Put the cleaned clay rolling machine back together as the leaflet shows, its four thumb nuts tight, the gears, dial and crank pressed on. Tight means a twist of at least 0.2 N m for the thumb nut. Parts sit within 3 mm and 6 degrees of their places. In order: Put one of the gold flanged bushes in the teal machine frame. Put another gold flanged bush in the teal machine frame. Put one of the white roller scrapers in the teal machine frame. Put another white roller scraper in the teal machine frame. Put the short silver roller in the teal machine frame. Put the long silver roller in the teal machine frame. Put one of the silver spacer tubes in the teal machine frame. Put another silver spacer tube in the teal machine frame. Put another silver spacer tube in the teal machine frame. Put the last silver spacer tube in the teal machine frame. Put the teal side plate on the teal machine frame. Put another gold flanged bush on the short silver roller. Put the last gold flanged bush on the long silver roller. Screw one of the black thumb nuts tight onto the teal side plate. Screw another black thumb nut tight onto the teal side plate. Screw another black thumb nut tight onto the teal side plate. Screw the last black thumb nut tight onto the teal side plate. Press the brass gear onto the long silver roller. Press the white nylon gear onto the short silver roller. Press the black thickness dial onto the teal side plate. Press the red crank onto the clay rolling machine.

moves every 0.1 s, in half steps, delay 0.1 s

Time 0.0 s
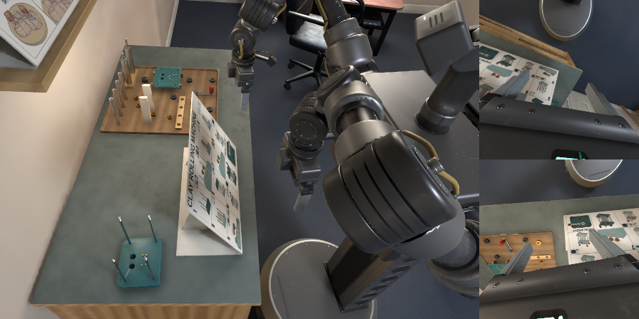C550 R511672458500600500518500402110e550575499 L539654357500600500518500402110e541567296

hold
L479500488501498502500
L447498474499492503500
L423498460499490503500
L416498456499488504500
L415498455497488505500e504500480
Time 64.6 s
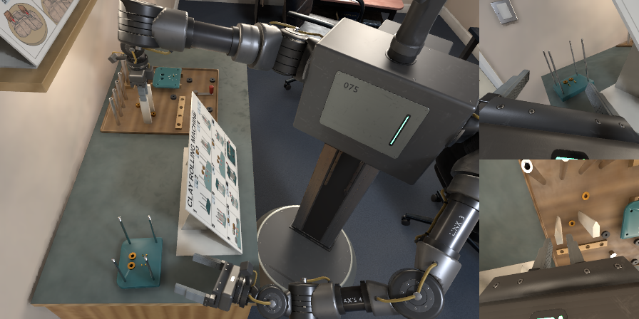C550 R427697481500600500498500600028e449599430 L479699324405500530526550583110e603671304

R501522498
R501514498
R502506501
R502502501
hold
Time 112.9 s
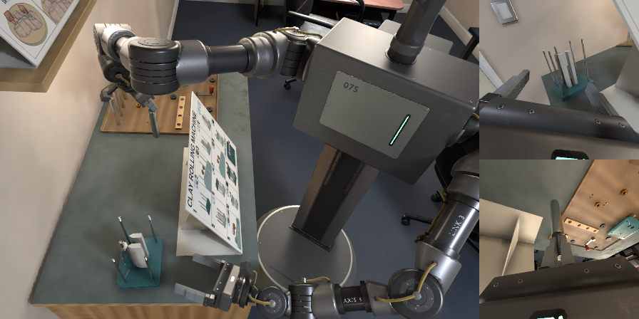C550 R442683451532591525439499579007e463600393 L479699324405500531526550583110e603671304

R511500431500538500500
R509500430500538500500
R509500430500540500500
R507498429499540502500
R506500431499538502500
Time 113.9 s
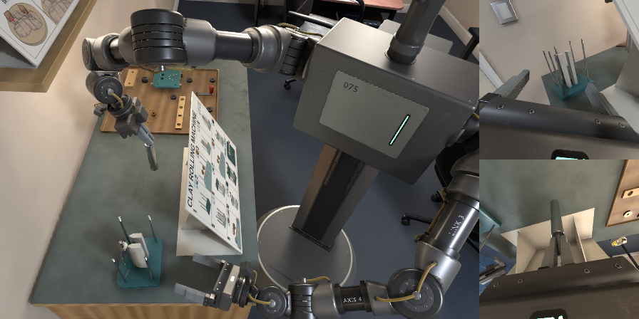C550 R445684414541591499503499600007e466587394 L479699324405500530526550583110e603671304

R501498424499540502500
R499498423499540502500
R499500423498538499500
R498500420498538499500
R495502421500538500500
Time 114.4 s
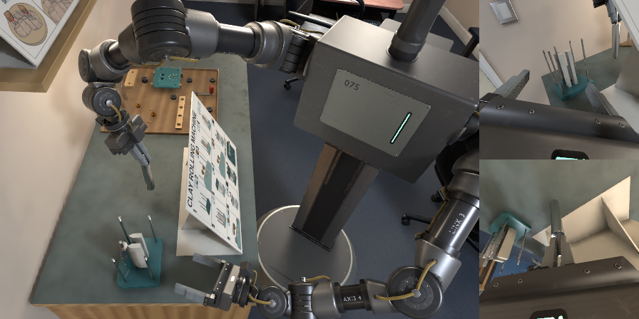C550 R445685394538591485537500593007e468582395 L479699324405500530526550583110e603670305

R495502421500538500500e513504480
R495500421500538500500
R496500420500538500500e518510469
R495500417499532502500
R496502415499526502500e519514467
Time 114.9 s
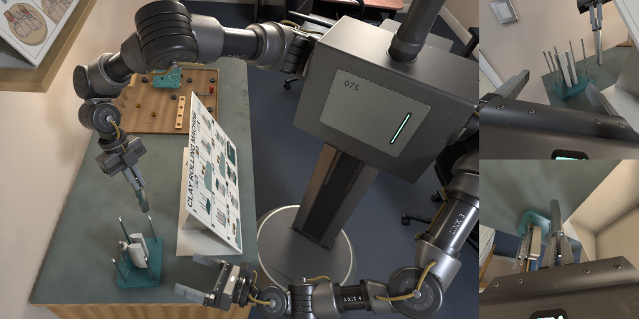C550 R444685374531591474566500575007e471582390 L479699324405500530526550583110e603670305

R497502411498516499500e519524462
R498502416500508500500
R495502421
R489502430e502532486
R485502445
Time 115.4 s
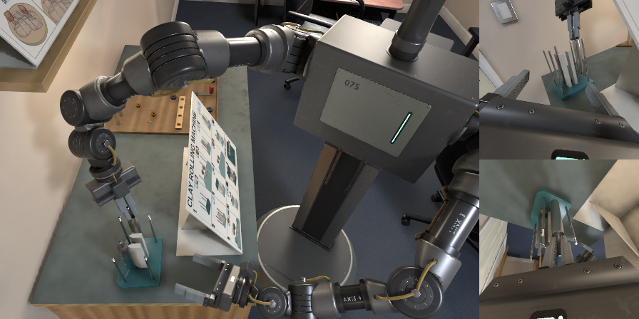C550 R443686352528592471573500568007e475588382 L479699324405500530526550583110e602670305

R483502460e489534500
R483500475
R490500487
R494496493
hold
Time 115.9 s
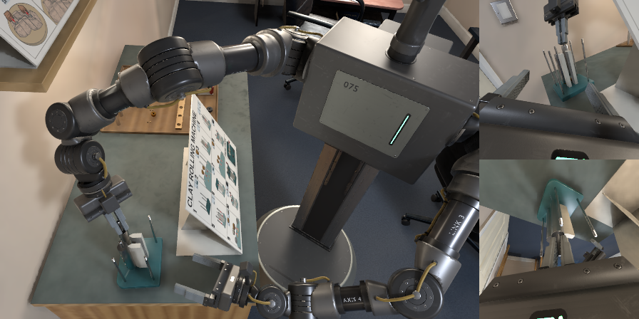C550 R439687344528592471573500568007e473595382 L479699324405500531526550583110e603671305

hold
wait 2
R502498501
R503500499
R504500495
R505502493
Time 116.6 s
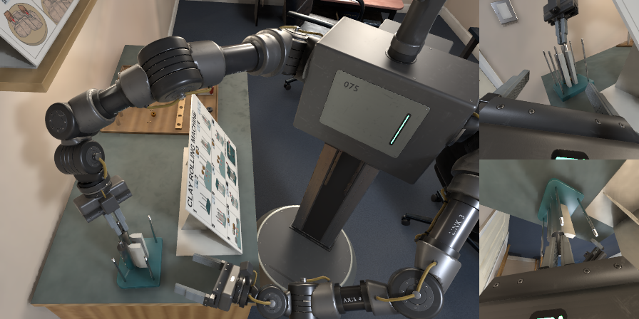C550 R439687343528592471573500568007e473595382 L479699324405500530526550583110e603671305

R505504493
R505504493
R504502495
hold
hold
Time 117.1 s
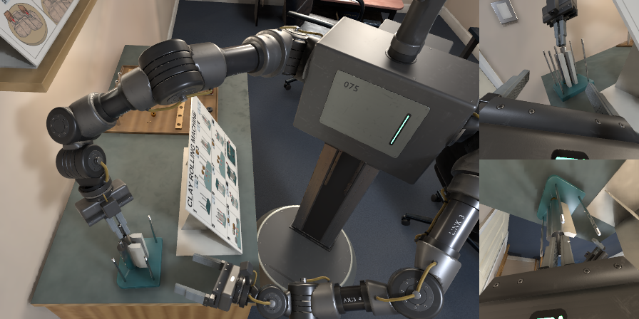C550 R440688342528592471573500568007e473596381 L479699324405500531526550583110e603671305

hold
R500500500
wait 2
R500500500
R500502500
R502504501
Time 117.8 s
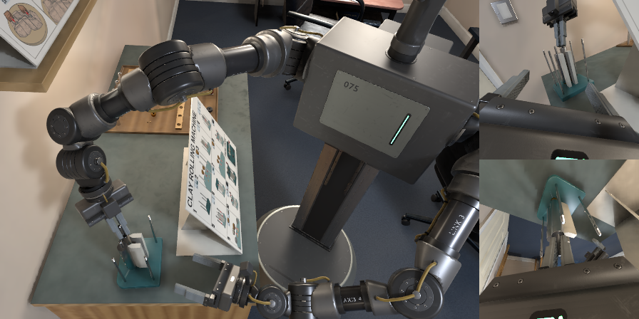C550 R440689342528592471573500568007e473596381 L479699324405500530526550583110e603671305

R502506501
R500506500
R500506500
R500506500
R502508501
